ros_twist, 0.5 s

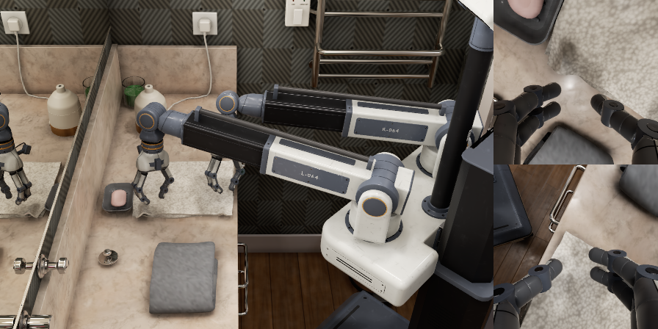R 471 302 80, -29 35 -89, 29 92 26, 28, tips 0 -23 145, 12 22 146, -12 23 146. L 586 474 82, -11 17 -98, -27 -95 -13, 31, tips 0 25 146, 12 -23 147, -12 -24 147. Camera -540 1280 1308, 53 -56 -63, -72 -70 1

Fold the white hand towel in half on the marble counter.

right_twist: {linear: {x: 0.104, y: -0.113, z: 0.012}, angular: {x: -0.48, y: -0.16, z: -0.47}}
right_gripper: {position: 0.032}
right_thumb: {thumb_x: 0.000, thumb_y: 0.000, thumb_z: 0.000}
right_index: {index_x: 0.000, index_y: 0.000, index_z: 0.000}
right_middle: {middle_x: 0.000, middle_y: 0.000, middle_z: 0.000}
left_twist: {linear: {x: -0.082, y: -0.090, z: 0.011}, angular: {x: -0.30, y: -0.14, z: -0.47}}
left_gripper: {position: 0.032}
left_thumb: {thumb_x: 0.000, thumb_y: 0.000, thumb_z: 0.000}
left_index: {index_x: 0.000, index_y: 0.000, index_z: 0.000}
left_middle: {middle_x: 0.000, middle_y: 0.000, middle_z: 0.000}
